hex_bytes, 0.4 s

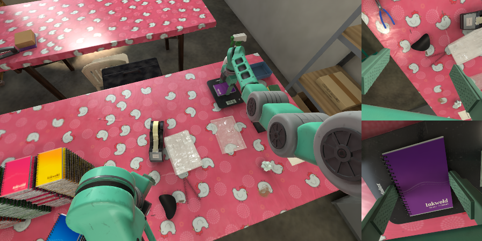R 271 811 641, 0 100 0, 30 0 -95, 86. L -112 511 4, 0 100 0, 44 0 90, 104. Base. Camera 1601, 0 89 45, 100 0 0

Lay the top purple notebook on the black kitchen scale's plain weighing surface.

800800800800800800066800800800800800800000800800800
